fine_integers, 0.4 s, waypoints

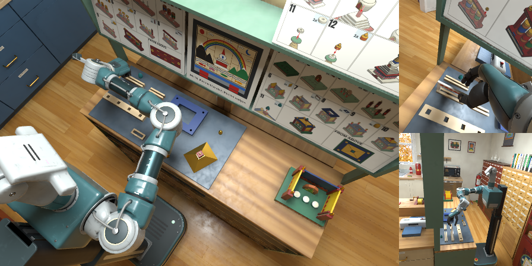R 497 320 144, -1 21 -98, 100 4 -1, 27, tips 15 26 124, 23 68 125, 7 67 125, -10 40 66, -21 39 59. Base. Camera 183 -367 1027, 30 26 -92, 57 -82 -5
49655,31955,14355,-20638,-21443,-2141,2655,1536,2601,12434,2337,6767,12495,680,6744,12541,-969,3993,6588,-2094,3901,5939,0,0,0

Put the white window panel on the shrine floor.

49715,33241,12759,-20616,-21423,-2222,2646,1475,2518,12469,2332,6751,12491,678,6748,12538,-973,3984,6584,-2066,3906,5946,2,0,-4
